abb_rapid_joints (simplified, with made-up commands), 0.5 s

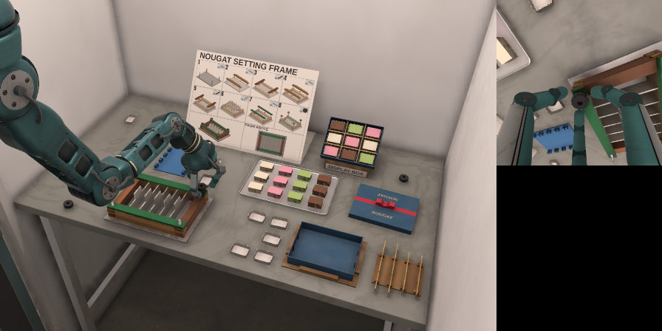R joints -54 18 75 -30 -64 -126, 391 351 70, 2 6 -100, -99 -13 -2, 43, tips 0 -30 152, 26 15 152, -26 15 152. Torso joints 845. Base. Camera 381 -724 1012, 10 77 -63, 99 -14 0
MoveAbsJ [-54.1,18.5,75.2,-30.1,-64.2,-125.9], v10, fine, tool0;
g_MoveTo 42.7;
Set_thumb [0.0,-29.7,152.0];
Set_index [25.8,14.9,152.0];
Set_middle [-25.6,14.8,152.2];
Set_torso [844.9];
Set_base [0.0,0.0,0.0];

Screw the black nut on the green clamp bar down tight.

MoveAbsJ [-52.8,22.3,69.5,-30.0,-63.7,-127.2], v50, fine, tool0;
g_MoveTo 50.1;
Set_thumb [0.0,-33.3,152.0];
Set_index [27.8,16.4,152.0];
Set_middle [-29.2,16.7,152.1];
